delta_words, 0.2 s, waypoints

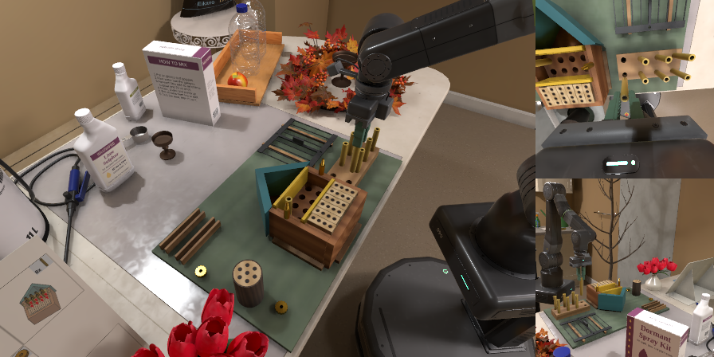R 198 482 573, 0 100 0, 57 0 82, 14. Camera 671, -2 73 69, 100 2 0

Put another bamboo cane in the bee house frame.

R left 14 up 39 near 14 tipaway 0 close 6
